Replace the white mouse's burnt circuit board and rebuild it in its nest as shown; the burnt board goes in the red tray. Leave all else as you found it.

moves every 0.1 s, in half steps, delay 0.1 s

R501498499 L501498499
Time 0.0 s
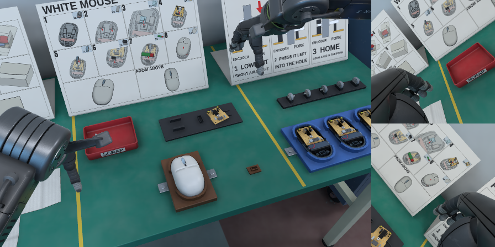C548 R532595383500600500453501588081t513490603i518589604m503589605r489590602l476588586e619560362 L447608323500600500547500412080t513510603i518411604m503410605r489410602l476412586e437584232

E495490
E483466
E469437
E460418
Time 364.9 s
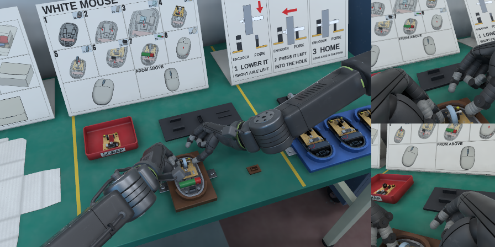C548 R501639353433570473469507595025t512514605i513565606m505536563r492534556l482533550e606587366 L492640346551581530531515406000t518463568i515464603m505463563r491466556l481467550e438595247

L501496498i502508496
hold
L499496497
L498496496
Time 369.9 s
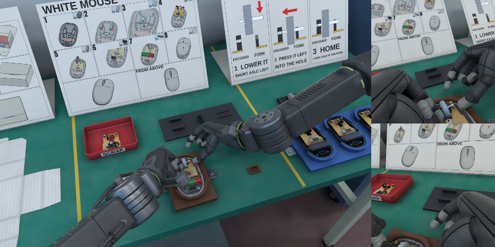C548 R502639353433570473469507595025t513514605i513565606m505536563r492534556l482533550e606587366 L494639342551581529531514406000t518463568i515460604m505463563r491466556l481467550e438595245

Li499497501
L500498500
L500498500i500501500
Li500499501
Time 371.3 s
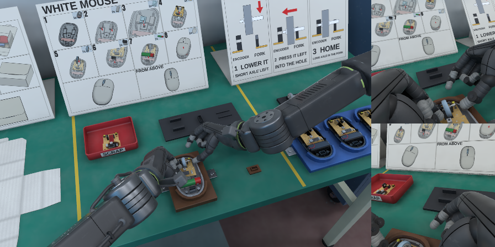C548 R502639353433570473469507595025t513514605i513565606m505536563r492534556l482533550e606587366 L493639342551581529531514406000t518463568i514460605m505463563r491466556l481467550e438595244

hold
L502502497
hold
hold
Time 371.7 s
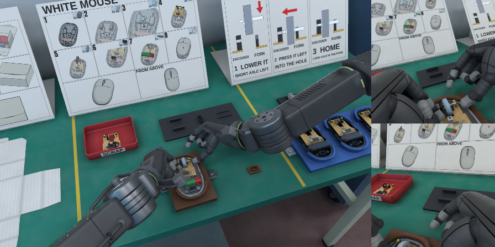C548 R502639353433570473469507595025t513514605i513565606m505536563r492534556l482533550e606587366 L493640342551581529531514406000t518463568i514460605m505463563r491466556l481467550e438595244

L504498498
hold
L502500497
L502500497
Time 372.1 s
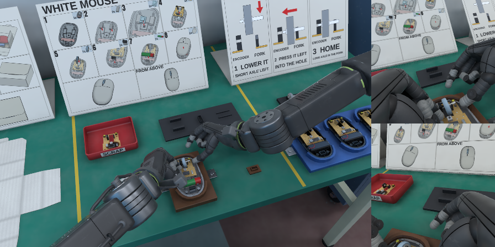C548 R502639353433570473469507595025t513514605i513565606m505536563r492534556l482533550e606587366 L493640342551581529531514406000t518463568i514460605m505463563r491466556l481467550e438595244

Li500501500
hold
hold
hold
hold
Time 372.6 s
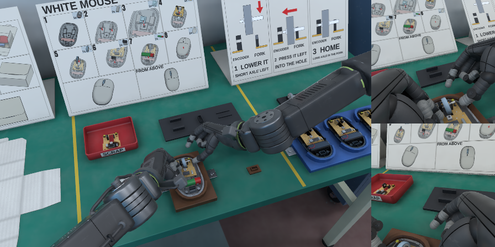C548 R502639353433570473469507595025t513514605i513565606m505536563r492534556l482533550e606587366 L493640341551581529531514406000t518463568i514459605m505463563r491466556l481467550e438595244

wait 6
L502500497
hold
hold
L502500497
L504500498i500502499
hold
L504500498
Li501503499
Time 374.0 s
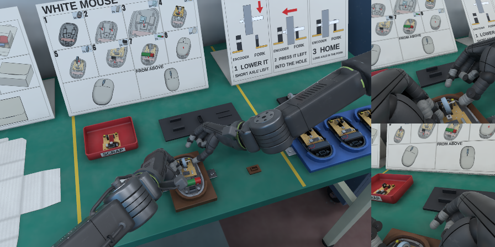C548 R502639353433570473469507595025t513514605i513565606m505536563r492534556l482533550e606587366 L493640341551581530531515406000t518463568i514459605m505463563r491466556l481467550e438595244

Li501504499
hold
hold
Li500501500
Li499498500
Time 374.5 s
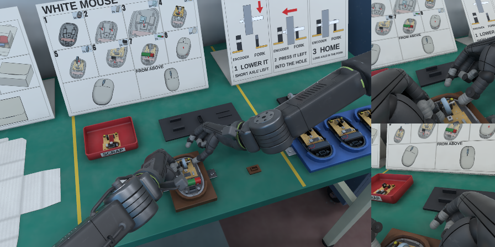C548 R502639353433570473469507595025t513514605i513565606m505536563r492534556l482533550e606587366 L493640341551581529531514406000t518463568i515462604m505463563r491466556l481467550e438595244

R501498498
R500494500
R500492500
R500490500
R500490500
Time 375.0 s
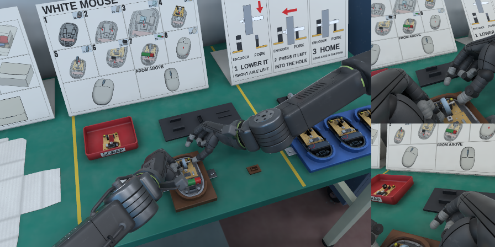C548 R501639353433570473470507595025t513514605i513565606m505536563r492534556l482533550e606586366 L493640341551581529531514406000t518463567i515462604m505463563r491466556l481467550e438595244

R498492499
R497492501
R496492499
R496494499
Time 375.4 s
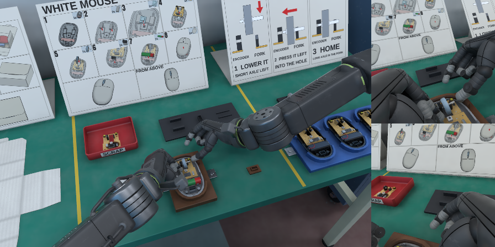C548 R501637354433570473470507595025t513514605i513565606m505536563r492534556l482533550e606586366 L493640341551581529531514406000t518463567i515462604m505463563r491466556l481467550e438595244

hold
R498500499
hold
hold
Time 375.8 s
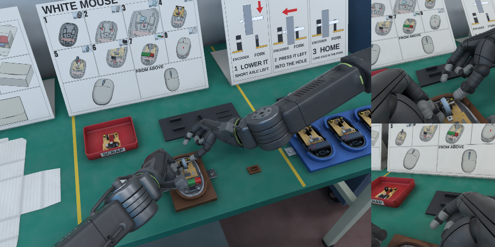C548 R500637354433570473469507595025t513514605i513565606m505536563r492534556l482533550e605585366 L493640341551581529531514406000t518463567i515462604m505463563r491466556l481467550e438595244

R501500498
hold
R501500498
R501502498
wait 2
R501500498
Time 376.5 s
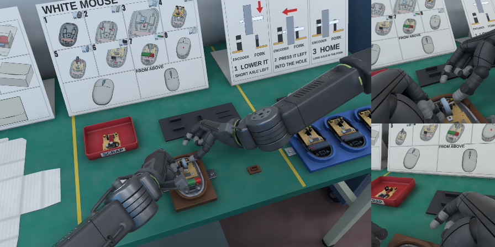C548 R500638353433570473469507595025t513514605i513565606m505536563r492534556l482533550e604586366 L493640341551581529531514406000t518463567i515462604m505463563r491466556l481467550e438595244

R499502497
hold
hold
hold
hold
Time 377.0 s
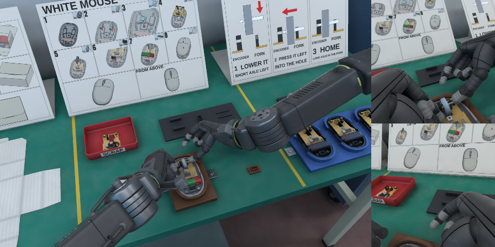C548 R499638353433570473469507595025t513514605i513565606m505536563r492534556l482533550e604586366 L493640341551581529531514406000t518463567i515462604m505463563r491466556l481467550e438595244

hold
hold
R503500499
L503500499
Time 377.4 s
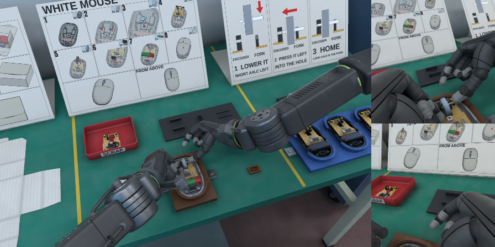C548 R499638353433570473469507595025t513514605i513565606m505536563r492534556l482533550e604586366 L493640341551581529531514406000t518463567i515462604m505463563r491466556l481467550e438595244

R500500500 L503502499
hold
hold
R501500498
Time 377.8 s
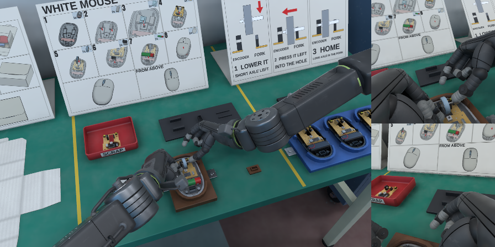C548 R499638353433570473469507595025t513514605i513565606m505536563r492534556l482533550e604586366 L494640341551581529531514406000t518463567i515462604m505463563r491466556l481467550e438596244

R501502498
hold
hold
R501500498
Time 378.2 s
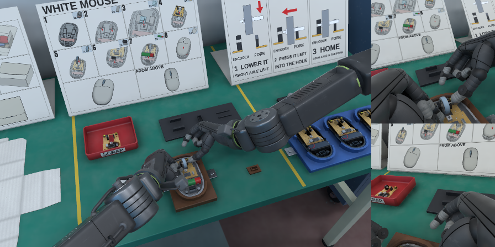C548 R499639353433570473469507595025t513514605i513565606m505536563r492534556l482533550e604587366 L493640341551581529531514406000t518463567i515462604m505463563r491466556l481467550e438596244

hold
Li500497501
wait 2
Re493490500 Li499497501
Re490478500 Li499497501
Re483464500
L501498498
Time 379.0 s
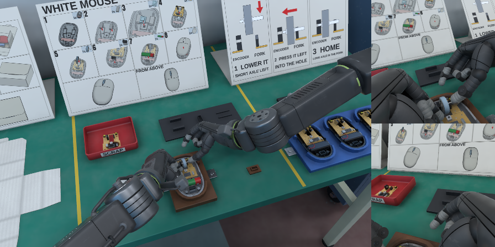C548 R499639353433570473469507595025t513514604i513565606m505536563r492534556l482533550e603585366 L494640341551581529531514406000t518463568i514460605m505463563r491466556l481467550e438596244

R501496498 L501496498
R503496499 L500496500
R502494501 L500494500i500501500
R503490499 L498490499
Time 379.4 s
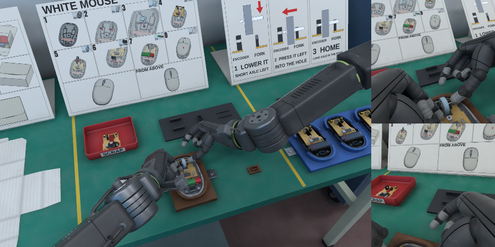C548 R499638353433570473469507595025t513514604i513565606m505536563r492534556l482533550e602581366 L493640341551581529531514406000t518463568i514458605m505463563r491466556l481467550e438595244

R504484498 L498484496i500502500
R505480496 L496480495
R506480499 L495478497
R505482496503492495500 L488480492
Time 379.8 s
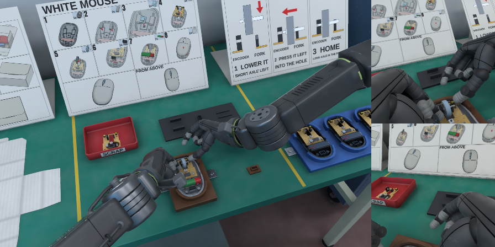C548 R499636353433570473469507595025t513514604i513565606m505536563r492534556l482533550e602580366 L493638341551581529531514406000t518463568i515460604m505463563r491466556l481467550e437594243

R504486491507482490500 L483482486
R503486485511472484500 L478484480
R503488482512468482500 L476488479
R503488482514468480500 L473488479500502500500
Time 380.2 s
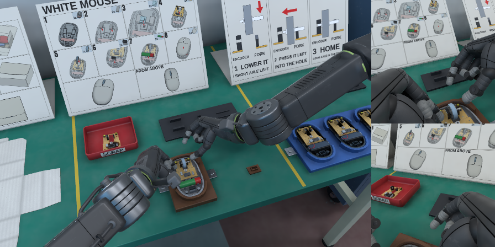C548 R500634352439574470462506592025t513514604i513565606m505536563r492534556l482533550e602575366 L490635339551581529531514406000t518463567i515461604m505463563r491466556l481467550e437592240

R503488485514468480500 L473488479
R503488485514468480500 L473488479
R501488484514468480500 L476488479
R500492486516466484500 L474488477
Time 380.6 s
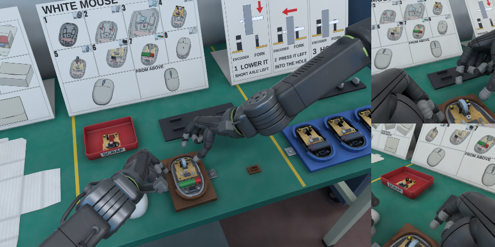C548 R501633349454582466446504584025t513514604i513565606m505536563r492534556l482533550e599565364 L485633335552581529530514406000t518463567i515461604m505463563r491466556l481467550e437589234

R500494490516464487500 L474488477
R496498495517464490500 L480490484
R495498497518462491500
R494498498518462491500
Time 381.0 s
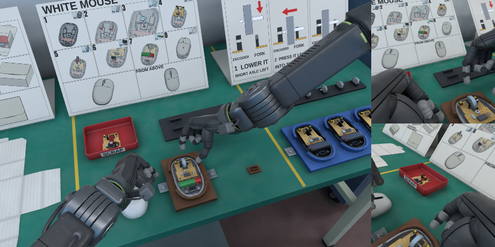C548 R501632347468589466430502571025t513514604i513565606m505536563r492534556l482533550e595557361 L481631332552580529531514406000t518463567i515461604m505463563r491466556l481467550e437587228

R495498497518462491500e465460473
R495498497518464491500e465464473
R495498494518464491500
R493498495518464491500
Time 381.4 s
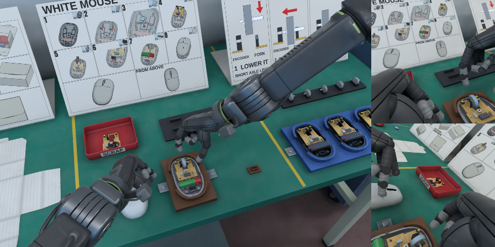C548 R500632347481594471416499554025t513514604i513565606m505536563r492534556l482533550e590550357 L480631332552581529530514406000t518463567i515461604m505463563r491466556l481467550e437587228

R493498495518464491500
R492498497516468494500 L501500498
R495498497513472495500e437454437
R498498496512474494500e455472457
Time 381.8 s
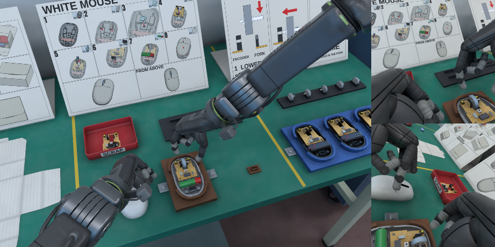C548 R498632346491597478406499535025t513514604i513565606m505536563r492534556l482533550e580540348 L480631332552581529530514406000t518463567i515461604m505463563r491466556l481467550e437587228

R502502497512474494500
R502504497515470496500
R501506498518466498500
R499504494517466500500 L503498499
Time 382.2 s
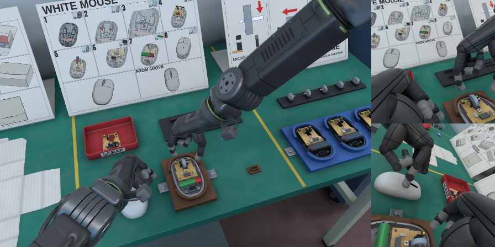C548 R498633346497599484402500520025t513514604i513565606m505536563r492534556l482533550e574537343 L480631331552581529530514406000t518463567i515461604m505463563r491466556l481467550e437587228

R499504494517466500500
R499504494516466501500
R501506496516464501500
R499506497516464501500
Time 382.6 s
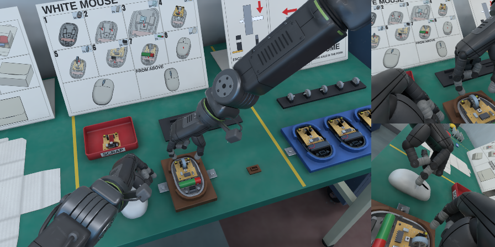C548 R497634346499600494400499499025t513514604i513565606m505536563r492534556l482533550e574538343 L480631331552581529530514406000t518463567i515461604m505463563r491466556l481467550e437587228

R499506497517464500500
R499506497517466500500
R501504496514472500500
hold
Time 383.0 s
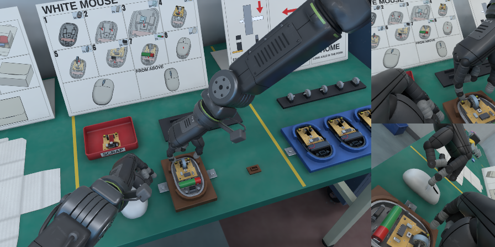C548 R497635346499600504402500478025t513514604i513565606m505536563r492534556l482533550e573540344 L480631332552581529530514406000t518463567i515461604m505463563r491466556l481467550e437587228

hold
hold
hold
R503500499t500505500i500495500
R501502498499500502500i500495499m500500499r500500499l500500499
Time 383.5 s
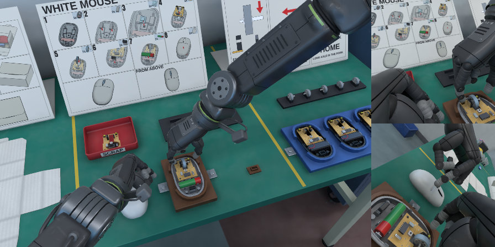C548 R497635346499600507404501471025t513514604i513565606m505536563r492534556l482533550e572540344 L480631332552581529530514406000t518463567i515461604m505463563r491466556l481467550e437587228

R501504498t500502500i500498500m500501500r500499500l500501500
R503504499499498504500t500501500i500498500m500501500r500499500l501500500e501508506
R504504501t500506499i500494499m500500499r500500499l500500499
R504506501499500504500t500501500i500498500m500499500r500501500l500499500
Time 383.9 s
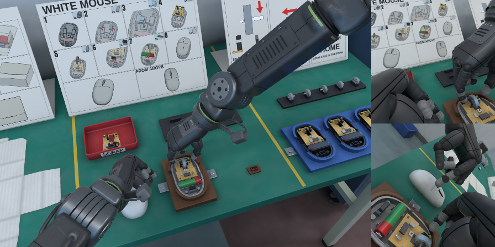C548 R497636345498600507404500471019t513518605i513562605m505537562r492533555l482533550e573541345 L480631332552581529530514406000t518463567i515461604m505463563r491466556l481467550e437587228

R503506499t500506499i500495499m500500499r500501499l500500499
R503506499t500498500i500502500m500500501r500500501l500500501
R503506499498500503500
R503504499i500503501
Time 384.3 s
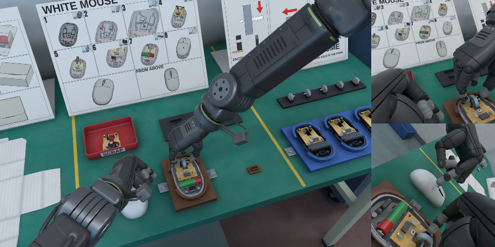C548 R497637346496600506404498471012t513522604i513557605m505537561r492534555l482533549e573542346 L480631332552581529530514406000t518463567i515461604m505463563r491466556l481467550e437587228

R503504499499500504500e501508506
R501504498
R501504498501500503500
hold
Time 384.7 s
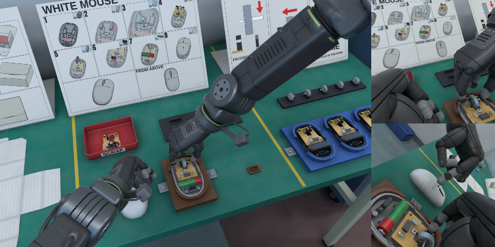C548 R497638346494600506405496471017t513519604i513560606m505537562r492534556l482533550e574543347 L480631332552581529530514406000t518463567i515461604m505463563r491466556l481467550e437587228

hold
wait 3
R504500498
hold
R503502499
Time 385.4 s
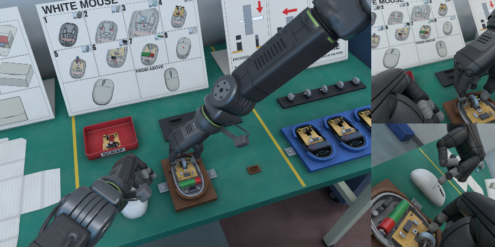C548 R497638345494600506405496470017t513519604i513560606m505537562r492534556l482533550e574544348 L480631331552581529530514406000t518463567i515461604m505463563r491466556l481467550e437587228

hold
hold
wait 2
Rt500504501i500494500
hold
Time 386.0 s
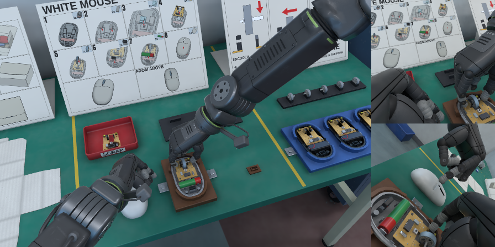C548 R497639346494600506405496471017t513519604i513560606m505537562r492534556l482533550e574544348 L480631331552581529530514406000t518463567i515461604m505463563r491466556l481467550e437587228

Rt500505500i500494500
Rt500506500i500496500
Rt500504499i500495499r500500499l500500499
Rt500508498i501490497m500500498r500500498l500500498
Rt501511497i502488496m500500497r500500497l501500498
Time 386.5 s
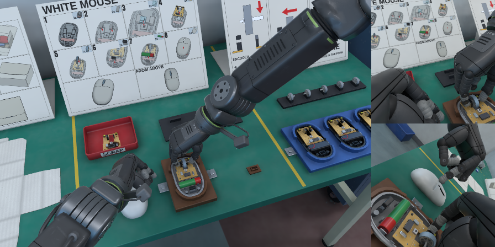C548 R497639346494600506405495471011t513523605i513556606m505537562r492534556l482533550e574544348 L480631331552581529530514406000t518463567i515461604m505463563r491466556l481467550e437587228

Rt501511497l501501498
Rt501513497i502489497m500500497r500500498l501501498
Rr500500498
Rm500500497r500500498l500500498
